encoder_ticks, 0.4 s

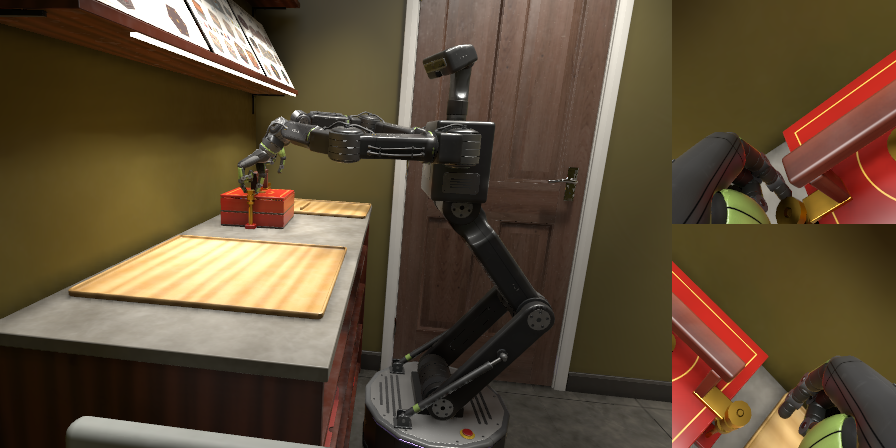R joints 103 36 -99 68 85 -58 25, 667 -217 1032, 0 0 -100, 98 19 0, 22, tips 15 21 124, 16 73 125, 6 43 74, -10 40 66, -21 39 59. L joints 89 13 -82 61 57 -72 53, 675 60 993, 0 0 -100, -100 -4 0, 11, tips 15 -28 124, 16 -66 125, 7 -44 70, -9 -39 63, -21 -39 56. Torso joints 404. Base. Camera 289 1425 1196, 7 -97 -22, -100 -8 4
3214,2453,917,2822,3019,1393,2334,22,15,21,124,16,73,125,6,43,74,-10,40,66,-21,39,59,3063,2199,1111,2741,2694,1227,2645,11,15,-28,124,16,-66,125,7,-44,70,-9,-39,63,-21,-39,56,404,0,0,2048

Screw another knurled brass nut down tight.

3214,2452,917,2821,3019,1393,2333,22,15,21,124,16,73,125,6,43,75,-10,41,65,-21,39,59,3063,2199,1111,2741,2694,1228,2645,0,12,-40,121,19,-55,122,7,-44,70,-9,-40,63,-21,-40,56,404,0,0,2048
